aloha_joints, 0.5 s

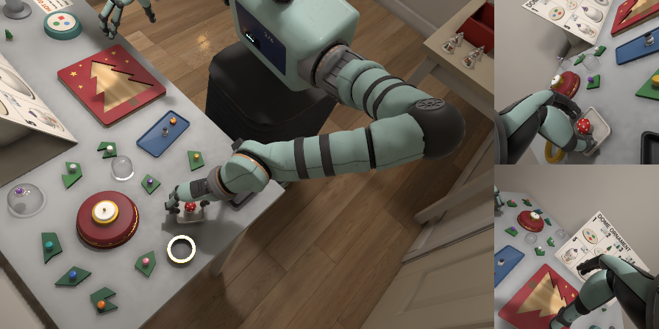R joints 132 72 -66 132 -129 117 -129, 459 -111 198, 0 0 -100, 100 0 0, 81, tips 13 -10 103, 18 89 104, 3 90 105. L joints -21 136 33 116 105 -28 34, 550 233 34, -1 0 -100, -87 50 1, 42, tips 12 -12 104, 18 -67 105, 3 -66 105. Torso joints 76. Base. Camera 754 443 725, -45 -26 -85, -74 64 20
[-0.358, 2.378, 0.580, 2.026, 1.839, -0.481, 0.602, 0.52, 0.012, -0.012, 0.104, 0.018, -0.067, 0.105, 0.003, -0.066, 0.105, 2.303, 1.251, -1.156, 2.300, -2.252, 2.038, -2.253, 1.00, 0.013, -0.010, 0.103, 0.018, 0.089, 0.104, 0.003, 0.090, 0.105, 0.076, 0.000, 0.000, 0.000]

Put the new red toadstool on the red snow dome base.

[-0.361, 2.373, 0.586, 2.029, 1.831, -0.485, 0.606, 0.34, 0.013, -0.021, 0.104, 0.018, -0.058, 0.105, 0.003, -0.058, 0.105, 2.303, 1.251, -1.156, 2.300, -2.252, 2.038, -2.253, 1.00, 0.013, -0.010, 0.103, 0.018, 0.089, 0.104, 0.003, 0.090, 0.105, 0.076, 0.000, 0.000, 0.000]
